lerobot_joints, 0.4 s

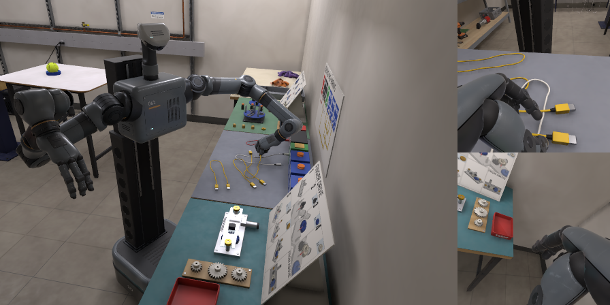R joints -19 64 60 123 83 -99 7, 371 -526 316, 0 0 -100, 100 0 0, 96, tips 17 -13 122, 29 106 123, 6 107 125, -18 107 121. L joints 46 82 -69 75 -69 103 71, 377 431 52, -37 35 -86, 52 84 12, 11, tips 17 -27 124, 25 -66 125, 6 -44 75, -13 -41 67. Torso joints 619. Base. Camera 1128 -827 789, -54 70 -46, 78 63 4
{"right_j1.pos": -18.8, "right_j2.pos": 63.7, "right_j3.pos": 59.7, "right_j4.pos": 123.2, "right_j5.pos": 82.6, "right_j6.pos": -99.0, "right_j7.pos": 6.8, "right_grip.pos": 100, "right_thumb_x.pos": 16.9, "right_thumb_y.pos": -12.6, "right_thumb_z.pos": 122.0, "right_index_x.pos": 29.1, "right_index_y.pos": 106.0, "right_index_z.pos": 123.5, "right_middle_x.pos": 5.6, "right_middle_y.pos": 106.9, "right_middle_z.pos": 124.6, "right_ring_x.pos": -18.0, "right_ring_y.pos": 106.8, "right_ring_z.pos": 121.1, "left_j1.pos": 45.9, "left_j2.pos": 81.7, "left_j3.pos": -68.7, "left_j4.pos": 75.4, "left_j5.pos": -69.1, "left_j6.pos": 103.0, "left_j7.pos": 70.6, "left_grip.pos": 12, "left_thumb_x.pos": 16.6, "left_thumb_y.pos": -26.8, "left_thumb_z.pos": 123.5, "left_index_x.pos": 25.2, "left_index_y.pos": -65.5, "left_index_z.pos": 125.1, "left_middle_x.pos": 5.6, "left_middle_y.pos": -43.8, "left_middle_z.pos": 74.8, "left_ring_x.pos": -13.1, "left_ring_y.pos": -40.7, "left_ring_z.pos": 67.0, "t1.pos": 618.7, "forward.pos": 0.0, "left.pos": 0.0, "turn_left.pos": 0.0}

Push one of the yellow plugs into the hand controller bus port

{"right_j1.pos": -18.8, "right_j2.pos": 63.7, "right_j3.pos": 59.8, "right_j4.pos": 123.3, "right_j5.pos": 82.6, "right_j6.pos": -99.0, "right_j7.pos": 6.8, "right_grip.pos": 100, "right_thumb_x.pos": 16.8, "right_thumb_y.pos": -12.6, "right_thumb_z.pos": 122.0, "right_index_x.pos": 29.1, "right_index_y.pos": 105.9, "right_index_z.pos": 123.5, "right_middle_x.pos": 5.6, "right_middle_y.pos": 106.9, "right_middle_z.pos": 124.6, "right_ring_x.pos": -18.0, "right_ring_y.pos": 106.8, "right_ring_z.pos": 121.1, "left_j1.pos": 44.9, "left_j2.pos": 82.9, "left_j3.pos": -68.9, "left_j4.pos": 76.8, "left_j5.pos": -70.2, "left_j6.pos": 102.0, "left_j7.pos": 68.4, "left_grip.pos": 12, "left_thumb_x.pos": 16.5, "left_thumb_y.pos": -26.9, "left_thumb_z.pos": 123.5, "left_index_x.pos": 24.7, "left_index_y.pos": -66.2, "left_index_z.pos": 125.4, "left_middle_x.pos": 5.6, "left_middle_y.pos": -43.8, "left_middle_z.pos": 75.2, "left_ring_x.pos": -13.2, "left_ring_y.pos": -40.7, "left_ring_z.pos": 67.1, "t1.pos": 618.7, "forward.pos": 0.0, "left.pos": 0.0, "turn_left.pos": 0.0}
